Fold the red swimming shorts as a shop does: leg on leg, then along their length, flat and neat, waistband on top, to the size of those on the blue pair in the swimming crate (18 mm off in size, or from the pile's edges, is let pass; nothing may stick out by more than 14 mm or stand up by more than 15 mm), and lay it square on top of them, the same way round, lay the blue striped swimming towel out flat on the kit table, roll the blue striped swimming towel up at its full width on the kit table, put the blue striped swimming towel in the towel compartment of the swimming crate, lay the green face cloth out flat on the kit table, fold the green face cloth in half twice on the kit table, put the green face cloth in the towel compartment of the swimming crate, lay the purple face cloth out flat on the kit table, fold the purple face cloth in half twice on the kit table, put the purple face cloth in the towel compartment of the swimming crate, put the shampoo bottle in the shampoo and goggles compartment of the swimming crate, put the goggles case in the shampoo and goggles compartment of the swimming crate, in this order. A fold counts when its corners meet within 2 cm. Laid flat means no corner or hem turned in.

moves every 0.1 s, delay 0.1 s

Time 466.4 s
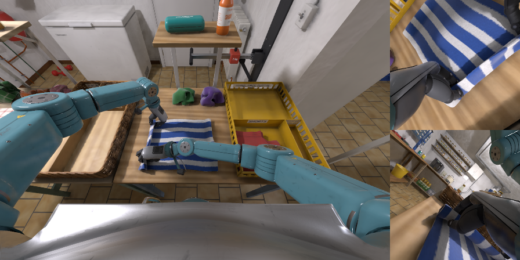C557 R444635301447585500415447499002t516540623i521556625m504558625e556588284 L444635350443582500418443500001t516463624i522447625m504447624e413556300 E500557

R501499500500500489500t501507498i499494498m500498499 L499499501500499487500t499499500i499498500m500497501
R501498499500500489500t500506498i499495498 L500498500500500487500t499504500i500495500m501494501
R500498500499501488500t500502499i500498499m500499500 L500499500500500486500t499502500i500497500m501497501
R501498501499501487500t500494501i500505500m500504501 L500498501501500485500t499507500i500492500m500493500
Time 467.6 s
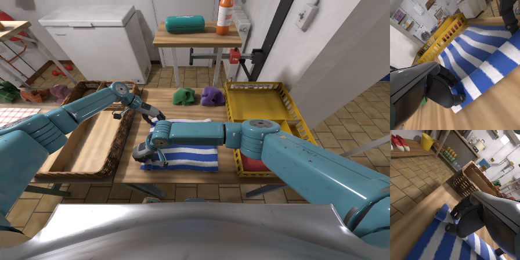C557 R448633301503600500400503500027t515526624i521568625m504568625e542573295 L447633350505600500400505500027t515474624i521432625m504432625e401564290 E500557

R499497500500500484500 L499497500500500483500
R499497500500500488500e478493495 L499498500500500487500
R499498500500500494500
hold
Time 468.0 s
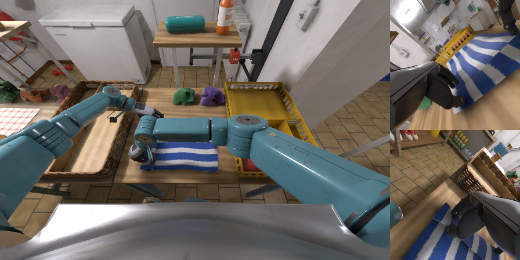C557 R448632301522598500402522500033t515523624i521571625m504571625e532568294 L448632350526597500403526500033t515477624i521429625m504429625e402568288 E500557

hold
hold
Rt500501500i500501500 L499500500t500499500m500501500
R498500500500500498500t500504500i500497500m500496500 L497500500500500498500t500496500i500504500m500505500
R495500500500500496500t500505500i500494500 L495500500500500496500t500495500i500507500
